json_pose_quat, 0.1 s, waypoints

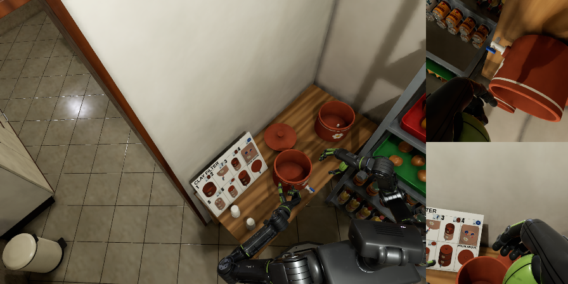R 425 -47 419, 7 56 -83, 92 29 27, 52, tips 15 13 124, 21 80 126, 4 80 125, -13 81 122, -27 83 109. L 427 112 240, 99 -14 -7, 15 78 61, 45, tips 15 -6 124, 15 -88 125, 6 -43 74, -10 -40 66, -22 -39 60. Base. Camera -12 384 1645, 48 2 -88, -18 -98 -13
{"right": {"position": [0.425, -0.047, 0.419], "rotation": [0.134, -0.536, -0.791, -0.262], "gripper": 0.052, "thumb": [0.015, 0.013, 0.124], "index": [0.021, 0.080, 0.126], "middle": [0.004, 0.080, 0.125], "ring": [-0.013, 0.081, 0.122], "little": [-0.027, 0.083, 0.109]}, "left": {"position": [0.427, 0.112, 0.240], "rotation": [0.659, 0.285, 0.674, 0.176], "gripper": 0.045, "thumb": [0.015, -0.006, 0.124], "index": [0.015, -0.088, 0.125], "middle": [0.006, -0.043, 0.074], "ring": [-0.010, -0.040, 0.066], "little": [-0.022, -0.039, 0.060]}, "base": [0.000, 0.000, 0.000]}

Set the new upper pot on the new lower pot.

{"right": {"position": [0.426, -0.047, 0.419], "rotation": [0.132, -0.539, -0.789, -0.265], "thumb": [0.015, 0.012, 0.123], "ring": [-0.013, 0.080, 0.122]}, "left": {"position": [0.458, 0.116, 0.249], "rotation": [0.624, 0.194, 0.738, 0.169], "thumb": [0.015, -0.005, 0.124], "middle": [0.006, -0.043, 0.073], "little": [-0.021, -0.039, 0.059]}}
